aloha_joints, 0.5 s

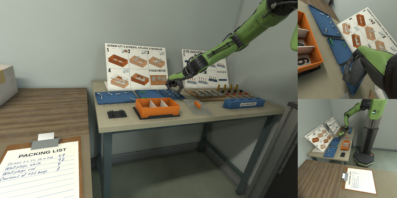R joints -38 60 118 -73 85, 292 -477 859, -9 -21 -97, 68 -73 9, 4, tips 18 32 108, 18 57 107, 6 45 63, -10 43 56. Torso joints 773. Base. Camera 608 359 1156, -20 -91 -37, -98 17 11
[-0.671, 1.042, 2.063, -1.266, 1.490, 0.04, 0.018, 0.032, 0.108, 0.018, 0.057, 0.107, 0.006, 0.045, 0.063, -0.010, 0.043, 0.056, 0.773, 0.000, 0.000, 0.000]

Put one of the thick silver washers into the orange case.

[-0.293, 0.599, 2.130, -1.689, 1.289, 0.00, 0.018, 0.037, 0.104, 0.019, 0.053, 0.105, 0.006, 0.044, 0.063, -0.010, 0.042, 0.057, 0.773, 0.000, 0.000, 0.000]
